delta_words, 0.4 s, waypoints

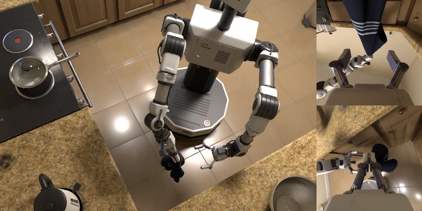R 183 1320 350, 50 70 -52, -86 46 -20, 1. L 310 1438 386, -97 0 -24, 24 -2 -97, 90. Camera 2317, 7 91 42, 100 -8 0

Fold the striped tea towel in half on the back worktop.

R right 3 down 1 away 2 ccw 1 close 1 L right 1 down 2 near 1 tipaway 1 ccw 1 open 3
